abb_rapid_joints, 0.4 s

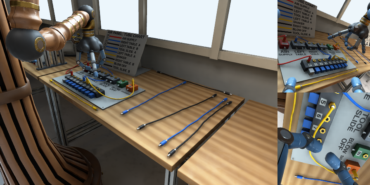R joints -31 -23 -1 127 0 -103 57, 310 -95 148, 0 1 -100, 90 -43 0, 16, tips 0 -18 163, 146 0 157, 0 18 163, -146 0 158. L joints 13 -56 33 98 126 -90 34, 122 297 244, 84 -55 2, -19 -26 95, 195, tips 0 110 179, 110 0 179, 0 -109 179, -109 0 179. Torso joints 622. Camera -220 -1006 505, 63 64 -44, 72 -70 0
T_ROB_R: MoveAbsJ [-31.1,-23.4,-0.7,127.1,-0.1,-103.4,57.0], vmax, fine, tool0;
T_ROB_R: g_MoveTo 15.7;
T_ROB_R: Set_thumb [0.0,-17.6,162.9];
T_ROB_R: Set_index [145.6,0.1,157.3];
T_ROB_R: Set_middle [0.1,17.7,162.7];
T_ROB_R: Set_ring [-145.8,0.1,157.7];
T_ROB_L: MoveAbsJ [13.0,-55.7,33.0,97.8,125.9,-89.8,33.5], vmax, fine, tool0;
T_ROB_L: g_MoveTo 195.4;
T_ROB_L: Set_thumb [0.0,109.8,178.6];
T_ROB_L: Set_index [110.1,0.0,178.6];
T_ROB_L: Set_middle [0.0,-109.4,179.4];
T_ROB_L: Set_ring [-109.3,0.0,179.3];
Set_torso [622.2];

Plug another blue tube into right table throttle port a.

T_ROB_R: MoveAbsJ [-35.3,-25.9,7.3,128.3,3.2,-102.4,38.2], vmax, fine, tool0;
T_ROB_R: g_MoveTo 16.1;
T_ROB_R: Set_thumb [0.0,-17.7,162.9];
T_ROB_R: Set_index [145.7,0.2,157.2];
T_ROB_R: Set_middle [0.1,17.7,163.0];
T_ROB_R: Set_ring [-146.1,0.1,157.4];
T_ROB_L: MoveAbsJ [13.0,-55.7,33.0,97.8,125.8,-89.8,33.5], vmax, fine, tool0;
T_ROB_L: Set_thumb [0.0,110.3,178.7];
T_ROB_L: Set_index [110.2,0.0,178.5];
T_ROB_L: Set_middle [0.0,-109.8,179.2];
T_ROB_L: Set_ring [-109.9,0.0,179.5];
